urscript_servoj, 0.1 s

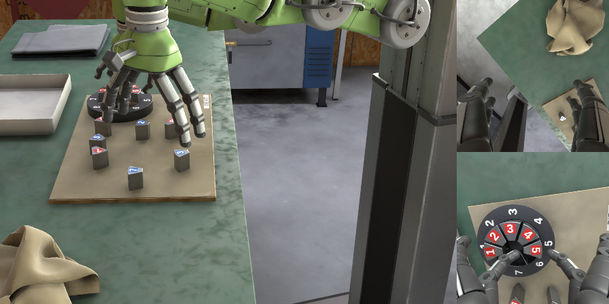R joints 24 0 40 63 128 128 -50, 474 -404 77, -4 -10 -99, -93 36 0, 126, tips 18 -98 131, 18 104 128, -18 31 147, -18 -31 147. L joints 12 13 84 18 116 153 -127, 565 300 301, 0 0 -100, 64 -77 0, 126, tips 18 74 147, 18 -74 147, -18 -74 147, -18 74 147. Torso joints 842. Base. Camera 737 1212 739, -27 -84 -47, -95 30 1
servoj([0.4264, -0.0087, 0.7054, 1.1003, 2.2345, 2.2377, -0.8793]) # right
rq_move(0) # right
set_thumb([0.018, -0.098, 0.131]) # right
set_index([0.018, 0.104, 0.128]) # right
set_middle([-0.018, 0.031, 0.147]) # right
set_ring([-0.018, -0.031, 0.147]) # right
servoj([0.2102, 0.2223, 1.4612, 0.3182, 2.0220, 2.6665, -2.2126]) # left
rq_move(0) # left
set_thumb([0.018, 0.074, 0.147]) # left
set_index([0.018, -0.074, 0.147]) # left
set_middle([-0.018, -0.074, 0.147]) # left
set_ring([-0.018, 0.074, 0.147]) # left
set_torso([0.842])
set_base([0.000, 0.000, 0.0000])

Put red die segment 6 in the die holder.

servoj([0.3649, 0.0232, 0.7265, 1.0833, 2.1709, 2.3320, -0.7673]) # right
set_index([0.018, 0.104, 0.129]) # right
set_middle([-0.018, 0.032, 0.146]) # right
set_ring([-0.018, -0.032, 0.146]) # right
servoj([0.2105, 0.2242, 1.4588, 0.3182, 2.0227, 2.6659, -2.2122]) # left
